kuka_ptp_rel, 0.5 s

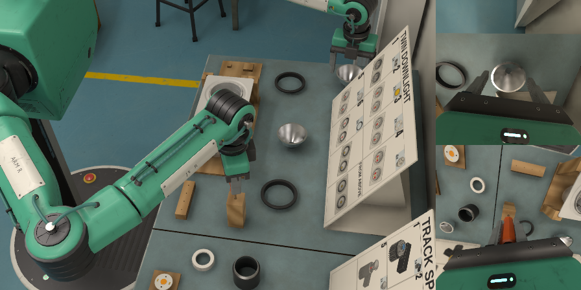R joints 85 49 -81 105 88 -97 -145, 575 -249 943, 0 0 -100, -36 93 0, 25. L joints 81 19 -79 41 -102 89 -79, 807 250 852, 0 0 -100, 98 -17 0, 87. Torso joints 571. Base. Camera 738 -957 1868, -18 65 -74, 98 19 -6

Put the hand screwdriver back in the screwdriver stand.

R: PTP_REL {A1 -1.14, A2 0.06, A3 -0.39, A4 0.03, A5 -1.04, A6 1.02, A7 -0.11}
R: GRIP(0.0)
